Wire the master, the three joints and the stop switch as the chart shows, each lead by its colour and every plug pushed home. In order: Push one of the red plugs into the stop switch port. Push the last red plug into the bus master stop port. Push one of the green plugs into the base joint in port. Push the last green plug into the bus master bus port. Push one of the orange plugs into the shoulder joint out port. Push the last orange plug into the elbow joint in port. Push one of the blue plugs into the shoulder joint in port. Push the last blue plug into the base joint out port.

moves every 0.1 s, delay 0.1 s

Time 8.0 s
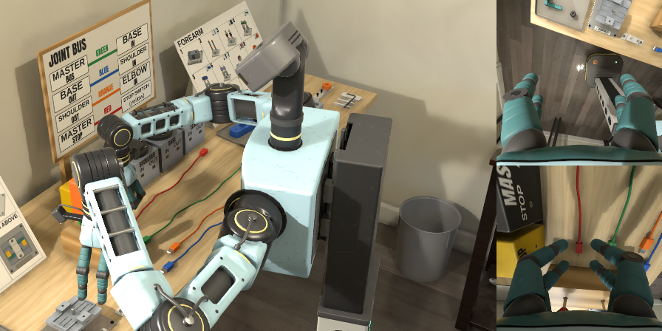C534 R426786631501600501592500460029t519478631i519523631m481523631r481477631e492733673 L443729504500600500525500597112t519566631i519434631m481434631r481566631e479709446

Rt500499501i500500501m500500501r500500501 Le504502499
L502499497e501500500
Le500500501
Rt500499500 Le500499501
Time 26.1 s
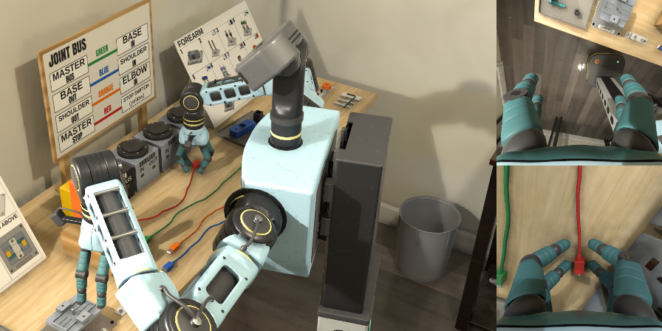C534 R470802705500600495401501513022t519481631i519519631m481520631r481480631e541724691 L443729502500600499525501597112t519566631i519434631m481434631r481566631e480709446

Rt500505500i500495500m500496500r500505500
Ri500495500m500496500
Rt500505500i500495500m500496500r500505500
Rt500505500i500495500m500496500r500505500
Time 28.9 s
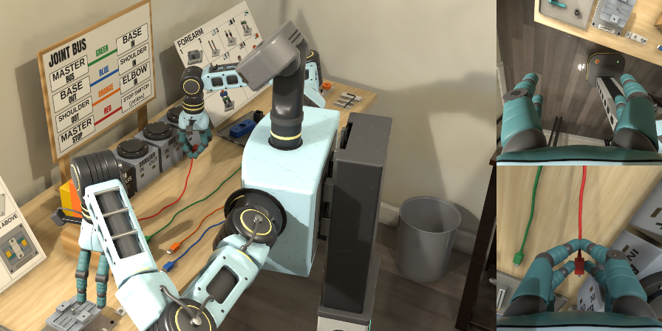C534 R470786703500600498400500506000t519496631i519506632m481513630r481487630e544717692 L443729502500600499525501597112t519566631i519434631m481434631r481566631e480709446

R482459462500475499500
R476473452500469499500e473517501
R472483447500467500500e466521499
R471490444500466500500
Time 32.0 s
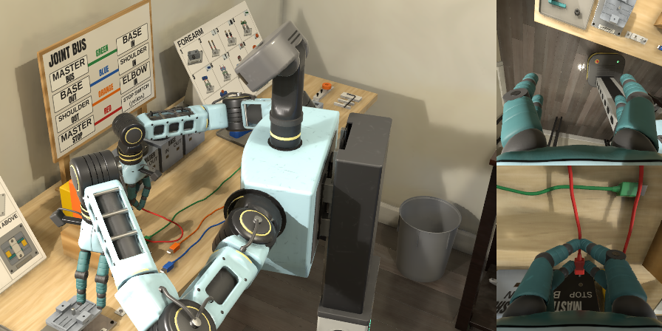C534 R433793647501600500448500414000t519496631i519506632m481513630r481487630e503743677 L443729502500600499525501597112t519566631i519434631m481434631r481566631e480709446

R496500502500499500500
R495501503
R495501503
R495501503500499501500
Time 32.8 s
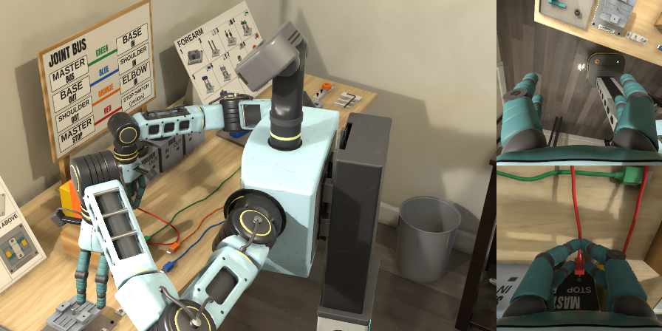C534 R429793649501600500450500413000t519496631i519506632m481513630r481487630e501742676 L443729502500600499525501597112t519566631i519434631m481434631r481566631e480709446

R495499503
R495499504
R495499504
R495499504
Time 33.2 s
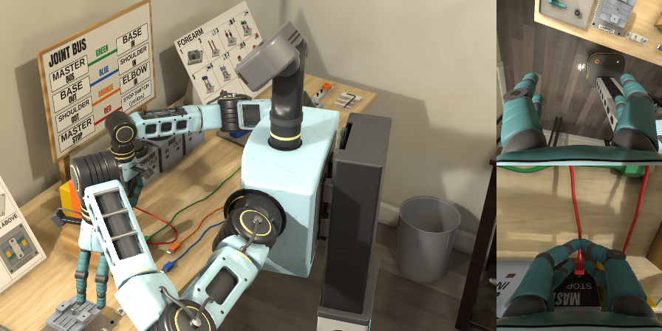C534 R427793650501600500450500413000t519496631i519506632m481513630r481487630e499742675 L443729501500600499525501597112t519566631i519434631m481434631r481566631e480709446

R494500504
R493500504
R493500505
R492500506
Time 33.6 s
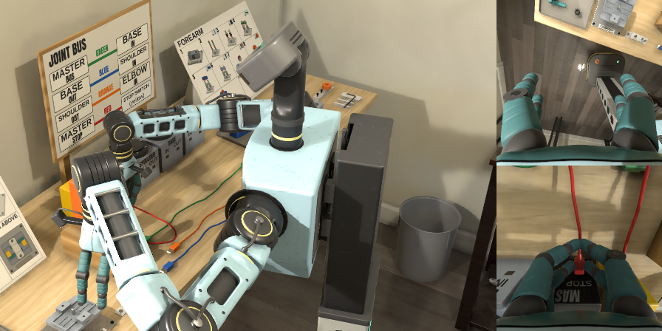C534 R426793651501600500450500413000t519496631i519506632m481513630r481487630e499742674 L443729501500600499525501597112t519566631i519434631m481434631r481566631e480709446

R492500506
R500500501500500500500
hold
hold
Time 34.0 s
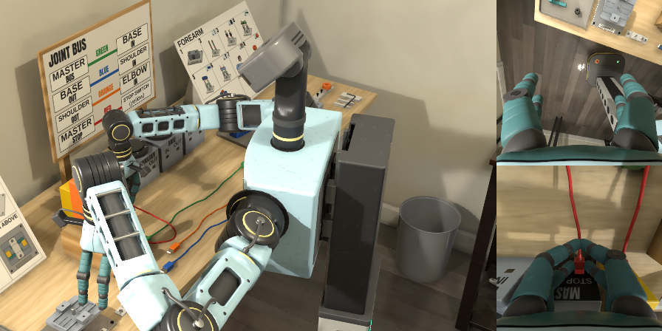C534 R426793651502600499450500413000t519496631i519506632m481513630r481487630e498742674 L443729501500600499525501597112t519566631i519434631m481434631r481566631e480709446

hold
R500501501500500501500
hold
hold
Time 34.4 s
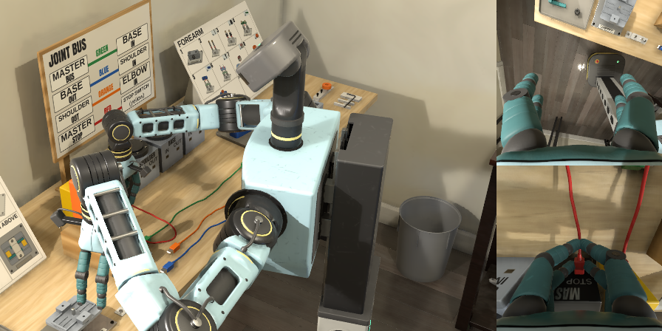C534 R426793651501600499450500413000t519496631i519506632m481513630r481487630e498742674 L443729501500600499525501597112t519566631i519434631m481434631r481566631e480709446

R502501499
R504501498
hold
hold
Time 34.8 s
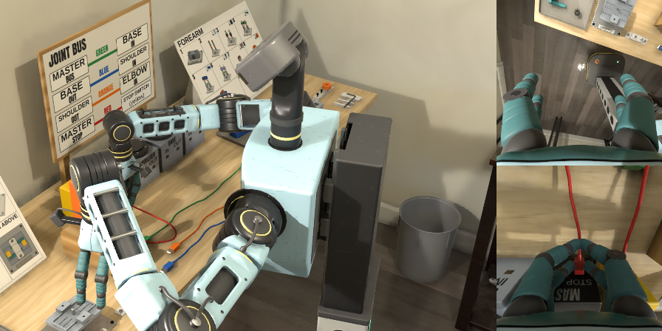C534 R426793651501600499450500413000t519496631i519506632m481513630r481487630e499742675 L443729502500600499525501597112t519566631i519434631m481434631r481566631e480709446

hold
R502499500500500500500
hold
hold
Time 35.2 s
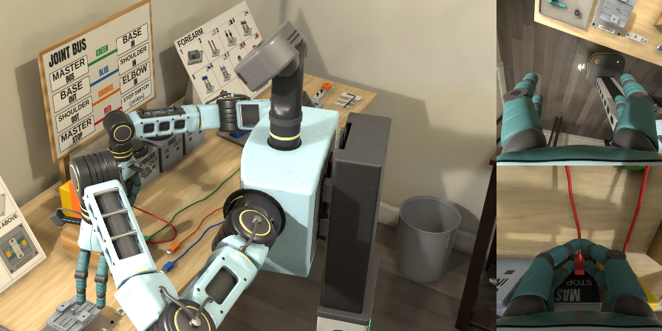C534 R426793651501600500450500413000t519496631i519506632m481513630r481487630e499742675 L443729502500600499525501597112t519566631i519434631m481434631r481566631e480709446

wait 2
R502499499t500517489i500471479m500472484r500528484
Rt500500497i500492493m500489495r500510495
Rt500485500i500512499m500506500r500494500
Rt500482501i500517500m500509501r500491501
Rt500484501i500518501m500510501r500490501
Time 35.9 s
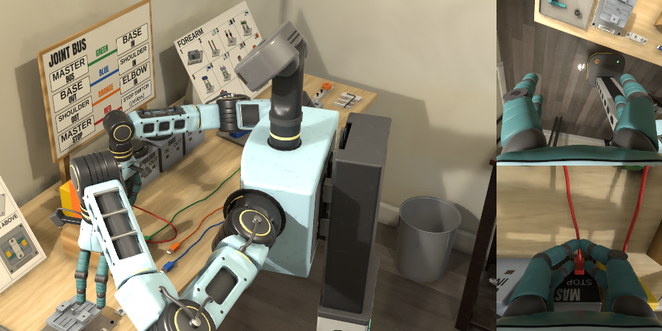C534 R426793651501600500450500413003t519489630i519508630m481515630r481485630e499742675 L443729502500600499525501597112t519566631i519434631m481434631r481566631e480709446

Rt500492501i500510501m500507501r500493501
Rt500498500m500503500r500497500
hold
R504492499r500501500
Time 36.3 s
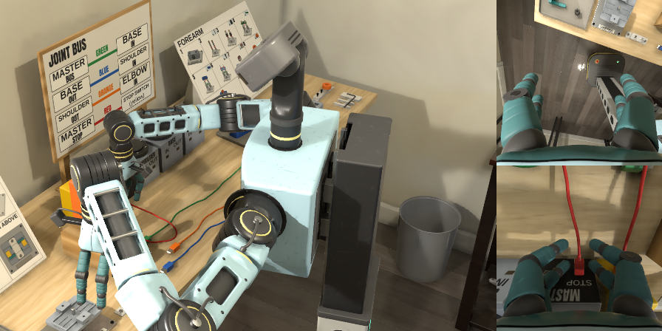C534 R426793651501600500450500413029t519477631i519522631m481523631r481477631e499742675 L443729502500600499525501597112t519566631i519434631m481434631r481566631e480709446

R508483496500501500500m500499500
R513478494500502500500
R517479494
R524483503500507499500
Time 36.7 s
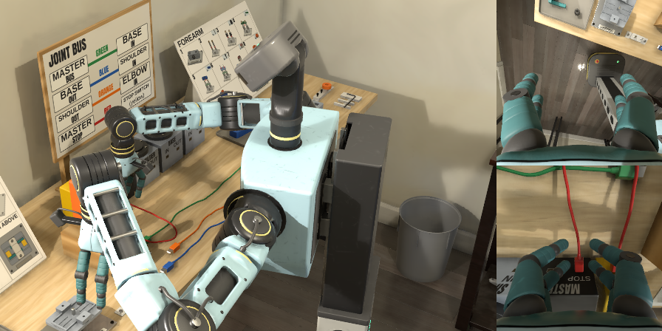C534 R428789649501600500449500414029t519478631i519522631m481522631r481478631e500741676 L443729502500600499525501597112t519566631i519434631m481434631r481566631e480709446

R531485514500514499500
R539487527500522499500
R544487537500528500500
R548490543500531499500
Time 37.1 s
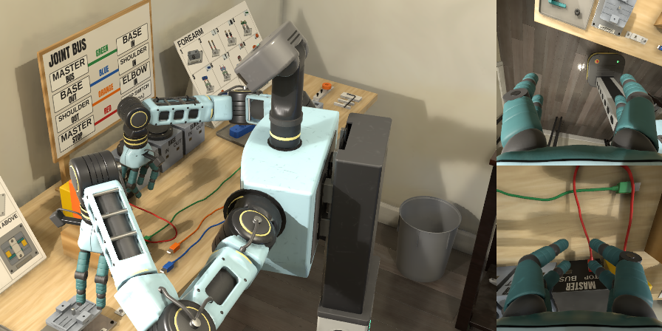C534 R438783653501600500437500422029t519478631i519522631m481522631r481478631e508739681 L443729501500600499525501597112t519566631i519434631m481434631r481566631e480709446

R549494545500532499500
R550498544500532499500
R551501544500532499500
R552504543500533499500
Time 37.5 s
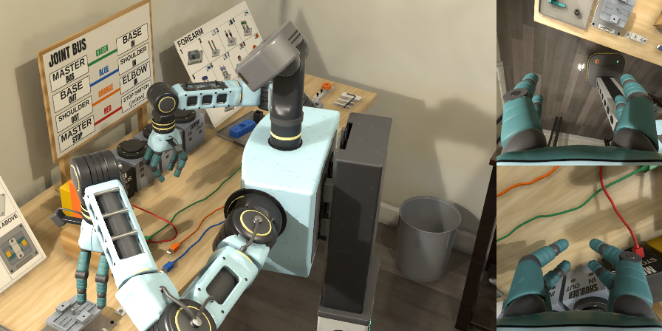C534 R455781667500600500413500450029t519478631i519522631m481522631r481478631e528732690 L443729502500600499525501597112t519566631i519434631m481434631r481566631e480709446

R552506543500533499500
R552506542500532499500
R552506542500532500500
R552506542500532500500e537448486
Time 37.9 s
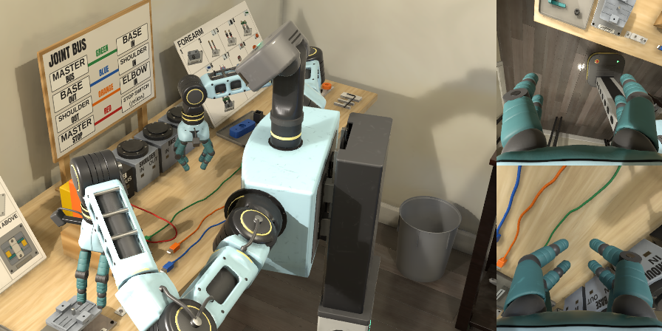C534 R473783682500600499401500488029t519478631i519522631m481522631r481478631e547713691 L443729502500600499525501597112t519566631i519434631m481434631r481566631e480709446

R552506542500532500500
R551505541500531500500
R549505540500530500500
R541504534500525500500
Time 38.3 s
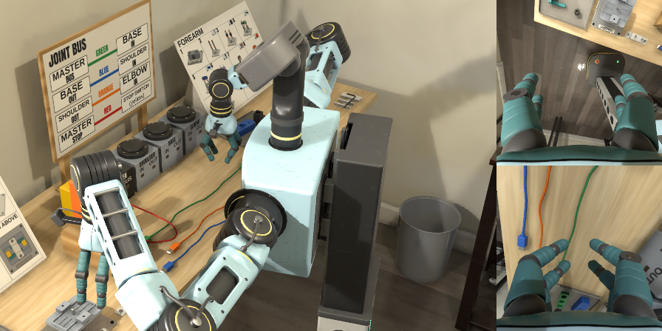C534 R492785696500600499403500526029t519478631i519522631m481522631r481478631e559696686 L443729502500600499525501597112t519566631i519434631m481434631r481566631e480709446

R532503526500519499500
R520501515500512499500
R510500507
hold
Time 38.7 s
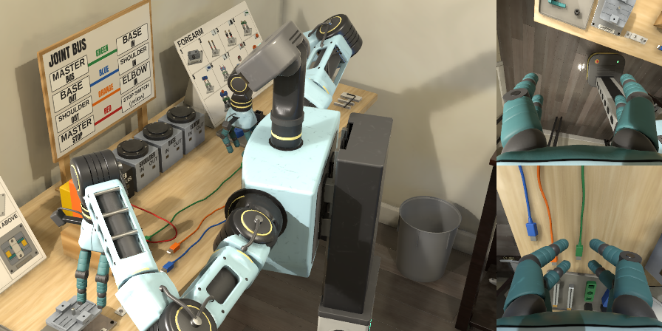C534 R504786705500600499413500550029t519478631i519522631m481522631r481478631e563691682 L443729502500600499525501597112t519566631i519434631m481434631r481566631e480709446

hold
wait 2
R501500499
R501500498
hold
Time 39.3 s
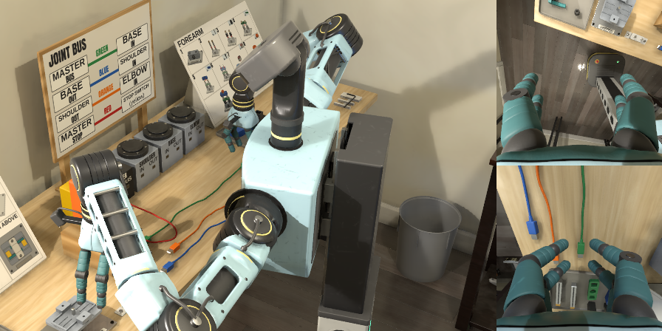C534 R505787706500600499414501551029t519478631i519522631m481522631r481478631e563690682 L443729502500600499525501597112t519566631i519434631m481434631r481566631e480709446

hold
hold
R499508501500502501500
R499517502499503502500
R498527503498504502500
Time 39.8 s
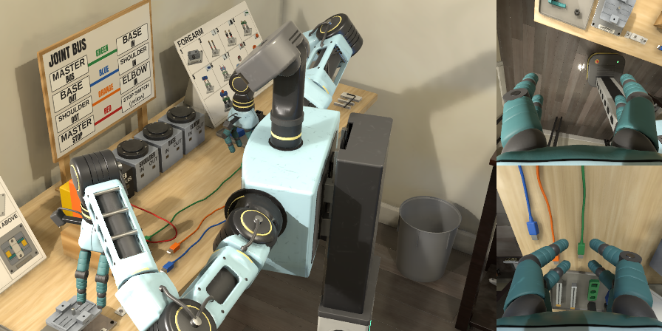C534 R505788706500600499415500552029t519478631i519522631m481522631r481478631e563692683 L443729502500600499525501597112t519566631i519434631m481434631r481566631e480709446

R498532502498504502500
R498531501
R500527500
R501517500
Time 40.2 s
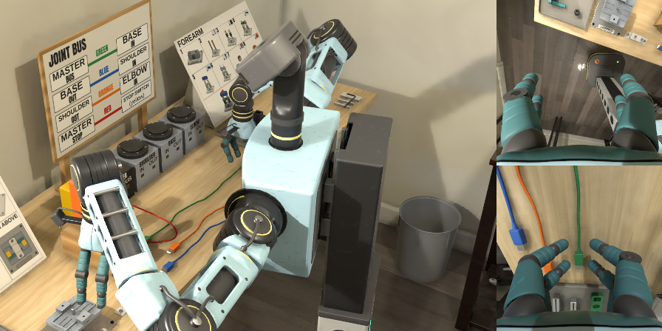C534 R504799707498600496417500556029t519478631i519522631m481522631r481478631e559697686 L443729502500600499525501597112t519566631i519434631m481434631r481566631e480709446

R501508499
hold
hold
hold
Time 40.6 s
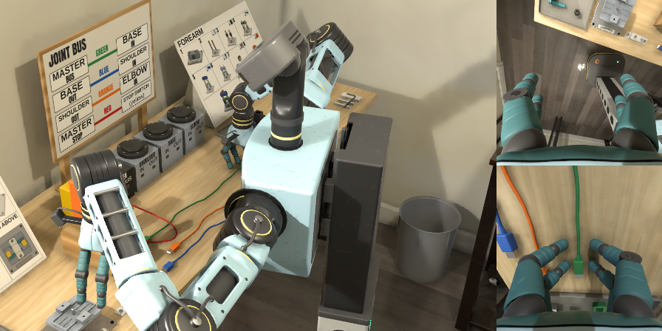C534 R504802706498600497417500556029t519478631i519522631m481522631r481478631e559698686 L443729502500600499525501597112t519566631i519434631m481434631r481566631e480709446

Rt500505500i500495500m500495500r500505500
hold
R501501500t500505500i500495500m500495500
Rt500505500i500495500m500495500r500505500
Rt500505500i500495500m500495500r500505500
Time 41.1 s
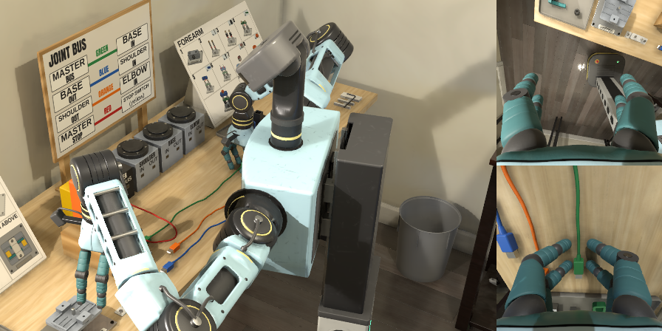C534 R504802706498600497417500556020t519482631i519518631m481518631r481482631e559698686 L443729502500600499525501597112t519566631i519434631m481434631r481566631e480709446

Rt500505500i500495500m500495500
Rt500505500i500495500m500495500r500505500
Rt500505500i500495500m500500499r500501500
Rt500505500i500495500m500501500
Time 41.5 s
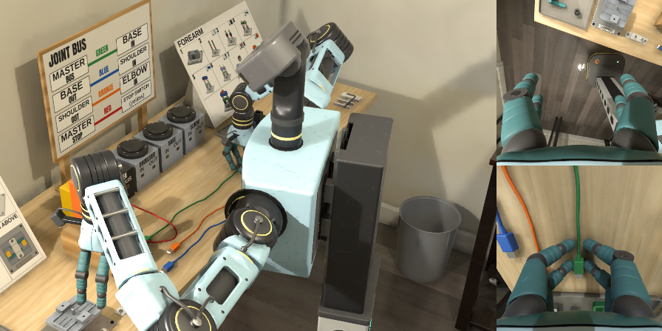C534 R504802706498600497417500556009t519488631i519513631m481514631r481484631e559698686 L443729502500600499525501597112t519566631i519434631m481434631r481566631e480709446

Rt500505500i500495500
Rt500505500i500495500
Rt500505500i500495500
Rt500506500i500494500
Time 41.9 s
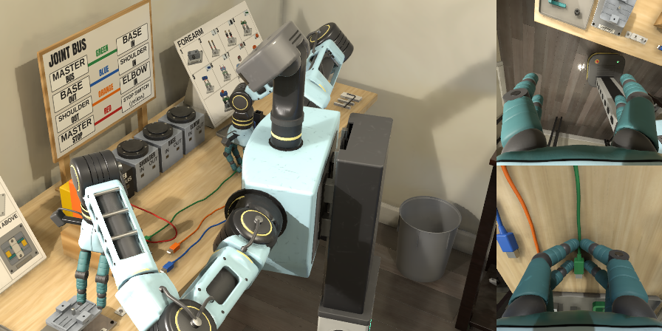C534 R504802706498600497417500556000t519493632i519508632m481515631r481484631e559698686 L443729502500600499525501597112t519566631i519434631m481434631r481566631e480709446

Rt500507499i500492499
Rt500507497i500490496m500493498r500507498
Rt500517490i500476486m500478490r500522490
Rt500526483i500464474m500466480r500534480
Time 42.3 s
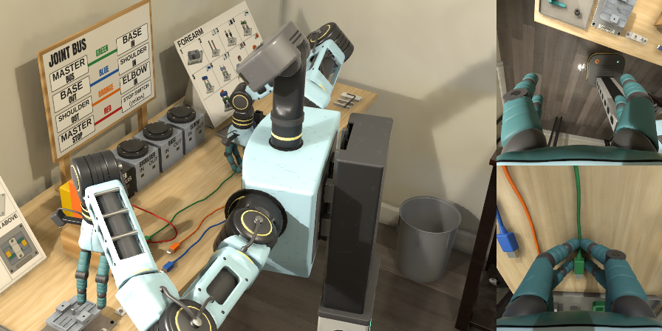C534 R504802706497600497417500556000t519494633i519508633m481514631r481485631e559698686 L443729502500600499525501597112t519566631i519434631m481434631r481566631e480709446

R501501499t500528481i500461470m500463476r500536477
Rt500527483i500462471
Rt500526483
hold
hold
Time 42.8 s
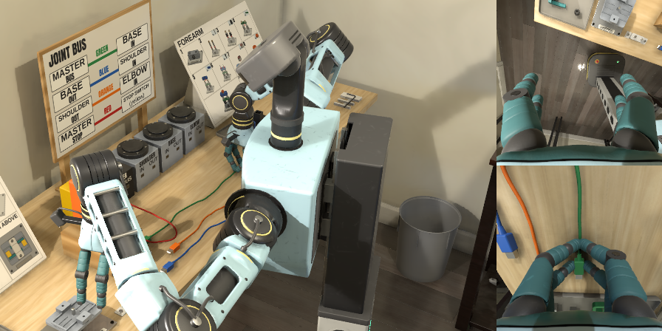C534 R504802706497600497417500556000t519496631i519506632m481512631r481487631e559698686 L443729502500600499525501597112t519566631i519434631m481434631r481566631e480709446

R503492506500497500500
R505483514500493500500
R507469526501487500500
R509459534501482500500
R510450541502478500500
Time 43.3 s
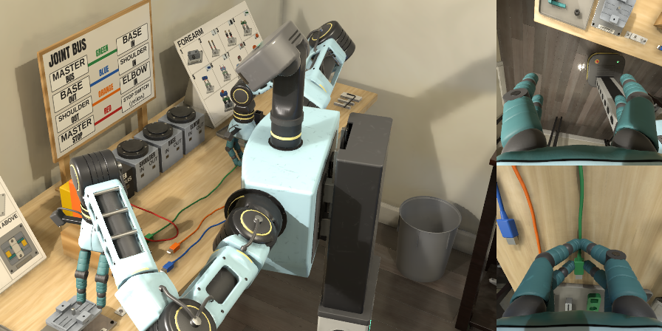C534 R505795712498600497412500547000t519496631i519506632m481512631r481487631e561695684 L443729502500600499525501597112t519566631i519434631m481434631r481566631e480709446

R509446542502475499500
R505448538502472499500
R498454531501469499500
R491461523501467500500
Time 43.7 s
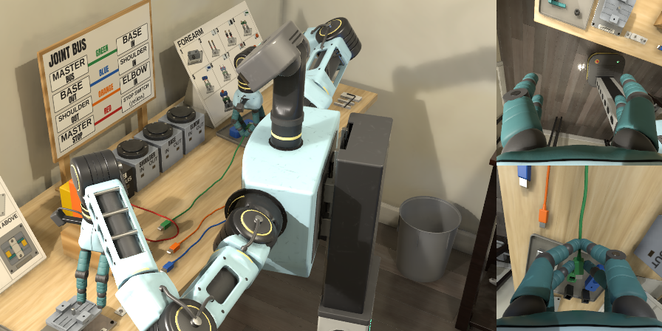C534 R508777727499600499402499518000t519496631i519506632m481512631r481487631e563693683 L443729502500600499525501597112t519566631i519434631m481434631r481566631e480709446

R485468515501466500500
R480473508501466500500
R478476504501467499500
R478481501501471499500
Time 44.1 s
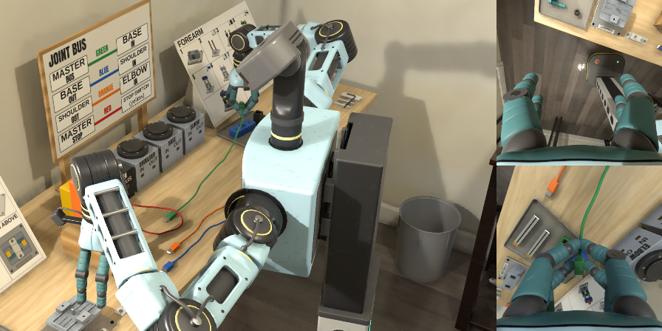C534 R502766732500600499403499477000t519496631i519506632m481512631r481487631e560697685 L443729502500600499525501597112t519566631i519434631m481434631r481566631e480709446

R480485499501474500500
R479488496500474500500
R476488494500473500500
R471490489500470500500
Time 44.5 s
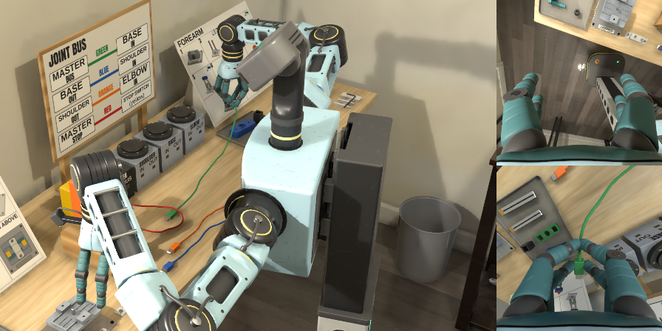C534 R494761732501600499416500446000t519496631i519506632m481512631r481487631e556702688 L443729502500600499525501597112t519566631i519434631m481434631r481566631e480709446

R468493483501469500500
R465502471500471501500
R465511460500476501500
R469520452500485500500
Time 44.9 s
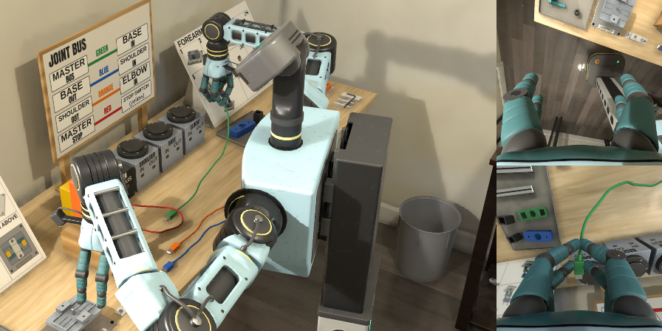C534 R482760726501600500440500420000t519496631i519506632m481512631r481487631e550708691 L443729502500600499525501597112t519566631i519434631m481434631r481566631e480709446

R474527449500492500500
R477530448
R478532449
R480535455
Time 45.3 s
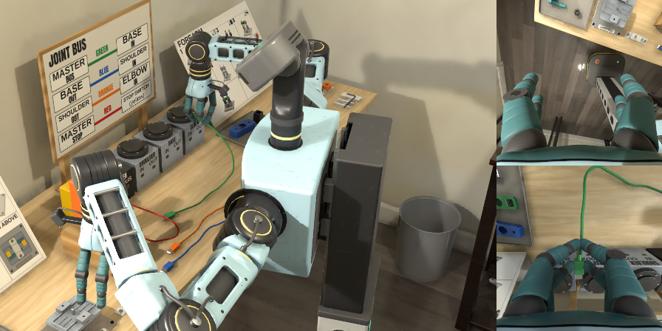C534 R473768711501600500449501414000t519496631i519506632m481512631r481487631e547712691 L443729502500600499525501597112t519566631i519434631m481434631r481566631e480709446

R482537464
R486539476
R490539486
R494536495
